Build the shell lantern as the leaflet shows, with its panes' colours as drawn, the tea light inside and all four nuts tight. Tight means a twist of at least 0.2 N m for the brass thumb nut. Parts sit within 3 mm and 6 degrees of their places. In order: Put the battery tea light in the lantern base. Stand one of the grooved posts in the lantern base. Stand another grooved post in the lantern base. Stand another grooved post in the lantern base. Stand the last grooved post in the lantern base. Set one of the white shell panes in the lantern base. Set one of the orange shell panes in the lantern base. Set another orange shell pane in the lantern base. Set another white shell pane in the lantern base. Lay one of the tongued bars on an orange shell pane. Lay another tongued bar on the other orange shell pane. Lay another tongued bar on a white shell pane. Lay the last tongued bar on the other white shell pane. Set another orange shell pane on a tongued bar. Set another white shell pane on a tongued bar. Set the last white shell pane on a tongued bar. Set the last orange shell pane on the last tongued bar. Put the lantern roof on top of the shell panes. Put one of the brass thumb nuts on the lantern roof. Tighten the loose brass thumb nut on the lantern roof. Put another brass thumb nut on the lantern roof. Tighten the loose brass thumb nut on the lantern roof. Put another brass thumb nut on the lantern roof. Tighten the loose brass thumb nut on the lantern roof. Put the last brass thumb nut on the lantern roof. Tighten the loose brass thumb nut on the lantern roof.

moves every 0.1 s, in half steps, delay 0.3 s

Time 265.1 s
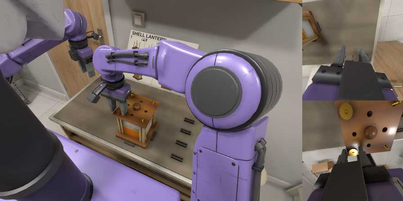C546 R474615345499600500593501463037e527533286 L433607395500600500423500564044e369582349

R501500499500398500500e545526533
R503500500500382500500
R503502500500378500500e552540541
R501500501500378500500
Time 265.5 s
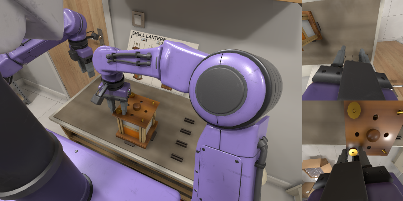C546 R474615345499600500599501487037e529534287 L433607395500600500423500564044e369582349

R500500500500378500500e542546541
R500500500501378499500
R500500500500378500500e534550537
R500500500500378500500
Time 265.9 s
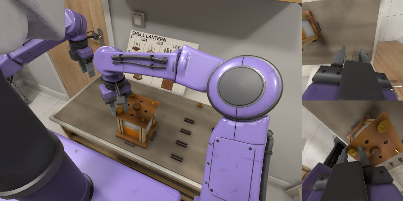C546 R474615345499600500580501560037e538541294 L433607395500600500423500564044e369582349

R500500500500378500500e529556534
R500500500500378500500
R500500500500378500500e520560532
R500500500500378500500
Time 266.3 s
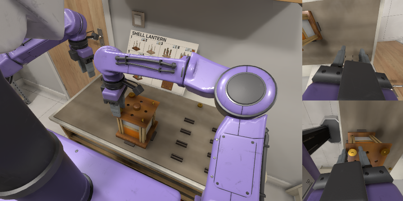C546 R474615345500600499514501599037e545549301 L433607395500600500423500564044e369582349

R499500499500378500500e513560528
R500500500500378500500
R500500500500378500500e505562524
R501502499500378500500
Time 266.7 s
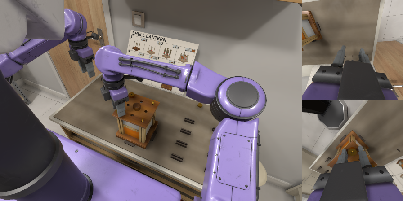C546 R474615345500600499440501580037e549560307 L433607395500600500423500564044e369582349

R501502499501378501500e501562520
R501500499500378500500
R500500500500378500500e494562516
R500500500500378500500
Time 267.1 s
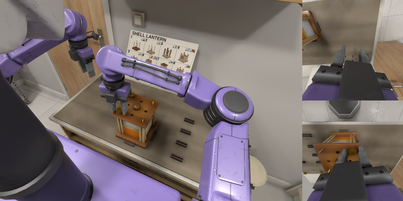C546 R474615346500600499401501514037e550571311 L433607395500600500423500564044e369582349

R500502500500378500500
R499500499500378500500
R499500499500378500500e493526505
R499498499500378500500e496508502
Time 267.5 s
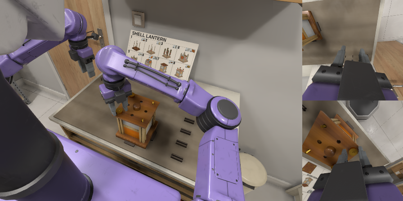C546 R474615346500600500420500440037e549582314 L433607395500600500423500564044e369582349

R500498500500378500500
R500500500500378500500
R500500500500402500500
R500500500500442500500
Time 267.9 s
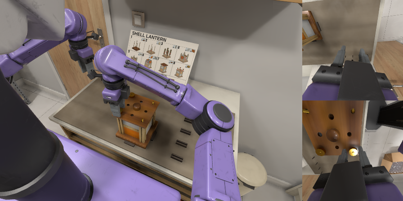C546 R474615345500600500486500401037e547587315 L433607395500600500423500564044e369582349

hold
hold
R499500499500502500463
hold
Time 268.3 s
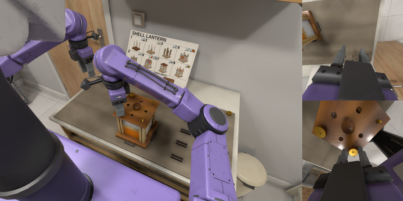C546 R474615345500600500539500408037e546592316 L433607395500600500423500564044e369583349

R500500500
R501500501500500500500
R500500503500524500500
R501500501500566500500
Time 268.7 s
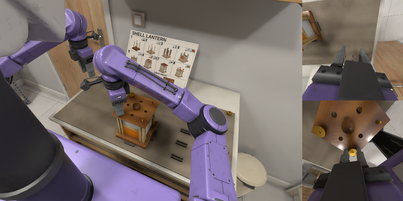C546 R474615345500600500539500408026e545592316 L433607395500600500423500564044e369583349

R501502501500602500500e513458495
R501502501500618500500
R500502503500622500500
R500502503500624500500e511442488
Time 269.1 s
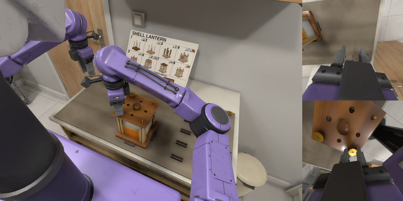C546 R474615345500600500516500401026e546591316 L433607395500600500423500564044e369583349

R499502501499624499500
R499502501499624499500e504440484
R500500500499624499500
R501500501500622500500e502442480
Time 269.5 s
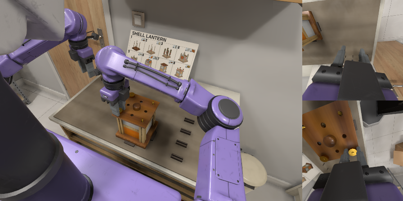C546 R474615345500600501442500418026e549581314 L433607394500600500423500564044e369582349

R501500501500622500500
R500500503500622500500e493442478
R501500501501624499500
R501502501501622499500e486444474
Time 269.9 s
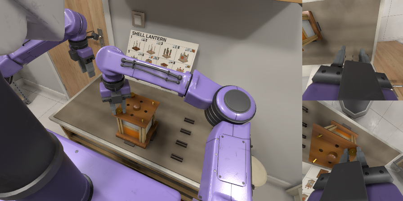C546 R474615345500600500401500483026e550569311 L433607395500600500423500564044e369582349

R501502501499622499500
R501502501499622499500e479446473
R501502501499624499500
R501500501500622497500e470446467
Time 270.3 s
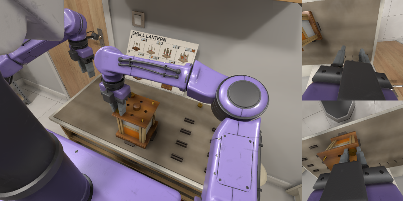C546 R474615345500600500418500558026e548558306 L433607394500600500423500564044e369582349

R501500501500622497500
R501502501499622499500
R501502501500622500500e462456465
R501500501500622500500
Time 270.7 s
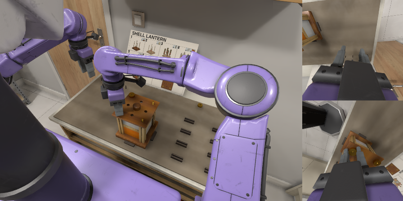C546 R474615345500600500483500599026e544548300 L433607394500600500423500564044e369582349

R501500501499622499500
R501502501499622499500e450464463
R501502501499622499500
R501500501501622499500e457476469
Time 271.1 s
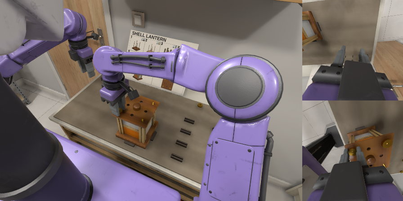C546 R474615345499600500558501582026e537540294 L433607395500600500423500564044e369582349

R501500501501622499500e472486480
R501500501501624499500e488494492
R501500501500600500500e497500500
R501500501500558500500
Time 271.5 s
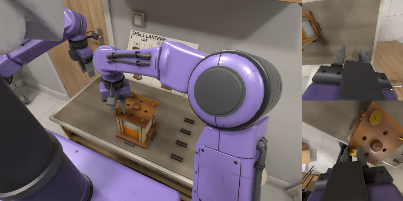C546 R474615345499600500599501517026e529534287 L433607395500600500423500564044e369582349

hold
hold
hold
R501500501500498500515
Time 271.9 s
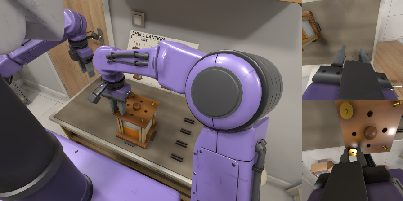C546 R474615345499600500593501463026e527533286 L433607395500600500423500564044e369582349

R501500501500498500511
hold
hold
R499500499500492500500
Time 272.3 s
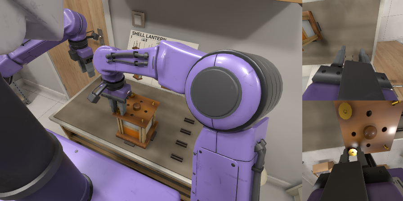C546 R474615345499600500593501462041e527533286 L433607395500600500423500564044e369582349

R499500499500456500500
R499500499500414500506e538522529
R501500499500388500500
R503500500500378500500
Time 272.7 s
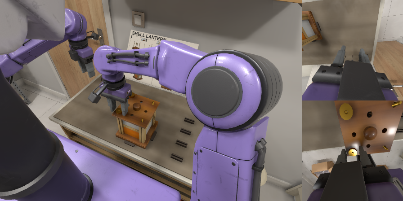C546 R474615345499600500594501466037e527533286 L433607395500600500423500564044e369582349

R503500500500378500500e547540540
R500500500500378500500
R500498500500378500500e541548538
R500500500501384499500
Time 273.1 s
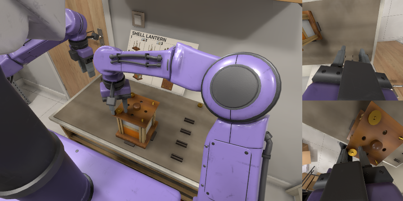C546 R474615345499600500594501534037e535538292 L433607395500600500423500564044e369582349

R501500501501422499500
R500500500500464500500
hold
R499500499500500500463
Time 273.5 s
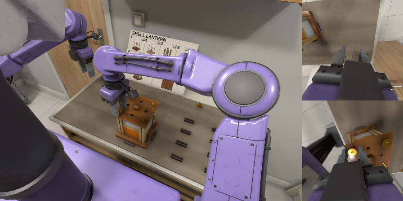C546 R474615345500600500545500589037e543546299 L433607395500600500423500564044e369583349

hold
hold
R501500501500500500500
R501500501500506500500
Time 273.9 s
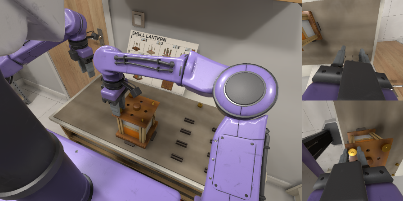C546 R474615345500600499537501593026e543548300 L433607395500600500423500564044e369583349

R501500501500542500500e492486490
R501500501500582500500
R501500501500610500500e470458470
R501500501500612500500
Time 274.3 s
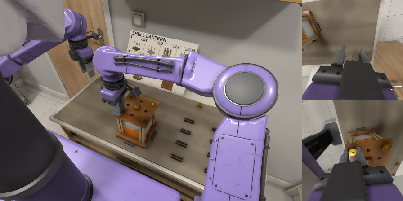C546 R474615345500600499540501592026e543547300 L433607395500600500423500564044e369583349

R501500501500580500500
hold
hold
hold
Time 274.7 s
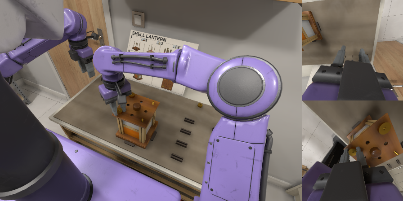C546 R474615345499600499586501550025e539541295 L433607395500600500423500564044e369582349

R501500501501502499520
hold
R500500500
hold
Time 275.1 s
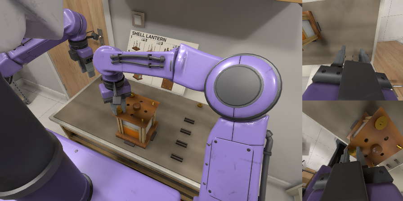C546 R474615345499600499591501543024e537539294 L433607395500600500423500564044e369582349

R499496499
R500482497
R501466499
R507452501500498500500e509494490
R514450505500496500500
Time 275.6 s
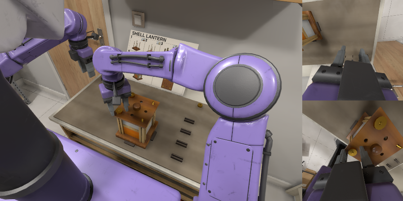C546 R474615345500600500591500542044e537539293 L433607395500600500423500564044e369582349

R533464514500488500500
R552482523500482500500
R577498537500472500500
R596502546500466500500
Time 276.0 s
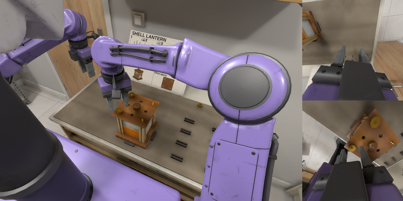C546 R475608345500600500590500543044e538538291 L433607395500600500423500564044e369582349

R609502553500462500500e570536512
R614502553499462499500e568540511
R613502551499462499500e563542508
R610502549500462500500e556540507
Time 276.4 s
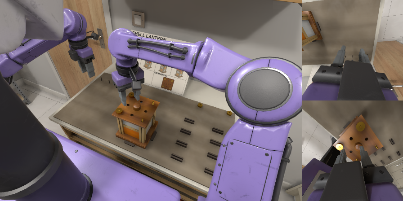C546 R487605351500600500582500557044e546540292 L433607395500600500423500564044e369582349

R607508549501462499500e551542506
R608518547501462499500
R606536547501462499500
R601550546500464500500
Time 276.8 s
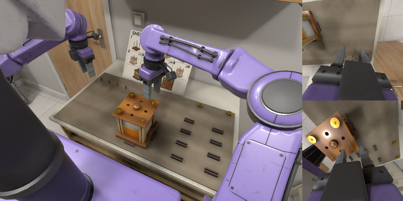C546 R508606361499600499566501575044e558548294 L433607395500600500423500564044e369582349

R597562545500466500500
R594566545501468499500
R591568545501468499500e525564517
R588568543501468499500e518564522
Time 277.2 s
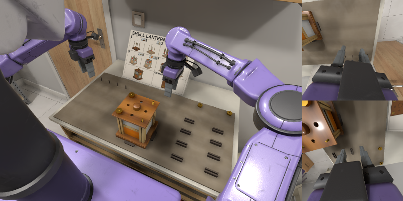C546 R528611370499600500546501589044e567557296 L433607395500600500423500564044e369582349

R588568543501468499500e514566521
R590568544501468499500
R591570542501468499500
R591570542501468499500
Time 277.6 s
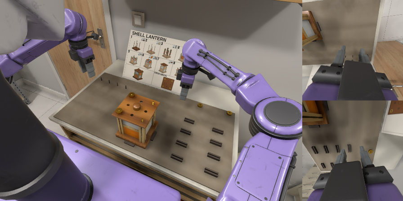C546 R545623378499600499527501596044e571568299 L433607395500600500423500564044e369582349

R588568540503470500500
R580562540503472500500
R559552530503478500500
R538542518501486499500
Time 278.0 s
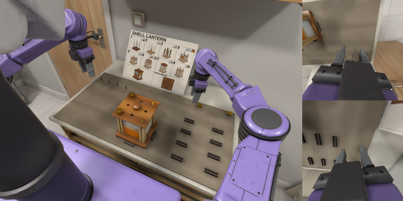C546 R562636386500600499506502600044e571580303 L433607395500600500423500564044e369582349

R517524510
hold
hold
hold
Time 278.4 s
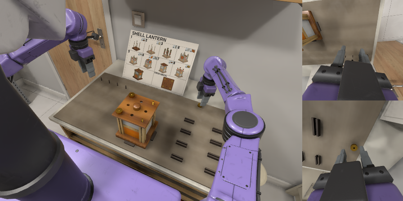C546 R574647391499600499491501600044e565588308 L433607395500600500423500564044e369582349

hold
hold
R499514501501498499500
R499528501
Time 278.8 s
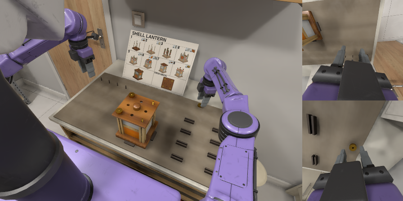C546 R575648392500600499491501600044e564589309 L433607395500600500423500564044e369582349

R497538500
R497534500501500501500
R499522499
hold
hold
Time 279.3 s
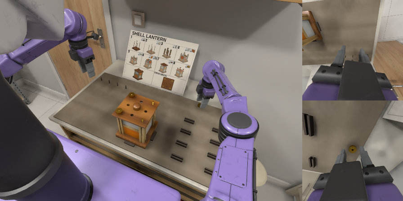C546 R575652392501600500490500599044e564591309 L433607395500600500423500564044e369582349

R500500500500500500460
R500500500500500500460
R500500500500500500468
hold
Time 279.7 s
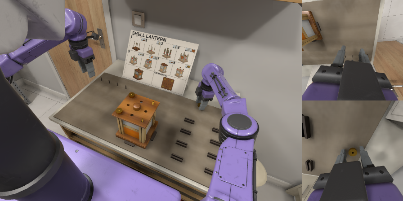C546 R574655392500600500490500599044e565592308 L433607395500600500423500564044e369582349

R500496500
R500482500
R496464499500498500500
R478444488500494500500e523472486
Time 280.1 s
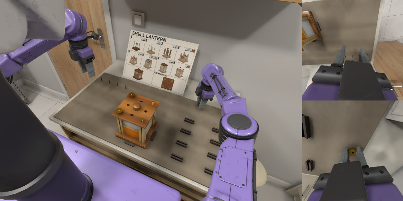C546 R574655392500600500490500599026e565592309 L433607395500600500423500564044e369582349

R459434476500486500500
R436428463500478500500
R418430453499472501500
R408430449497468500500
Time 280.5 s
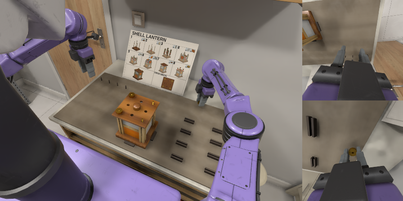C546 R572648391500600500487500599026e566589307 L433607395500600500423500564044e369582349

R406430449497468500500
R407432451497468500500e509462481
R407432451499468501500
R409432452499468501500
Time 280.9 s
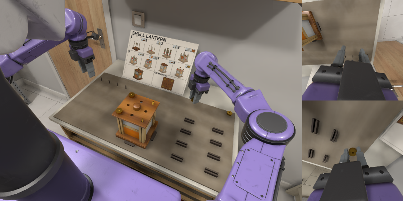C546 R558635383501600501470499595026e574580301 L433607395500600500423500564044e369582349

R409432455499468501500
R406432455497468500500
R404432454497466500500e479462500
R404434454499466501500e476466503
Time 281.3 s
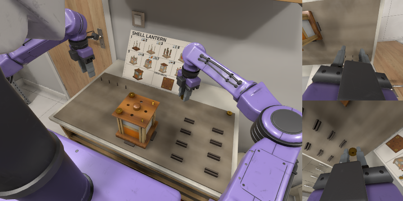C546 R541623374501600501452500588026e575572297 L433607395500600500423500564044e369582349

R404438454499466501500e472468504
R404452454499468501500
R407472453499468501500
R427496464499476501500
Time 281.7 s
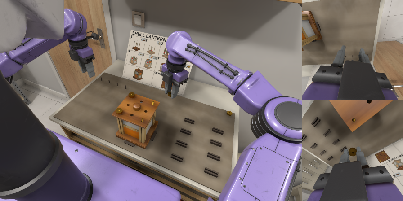C546 R524610366501600500435500576026e572565297 L433607395500600500423500564044e369582349

R454516477499484501500
R480524490
R493524496
R500514500500500500500
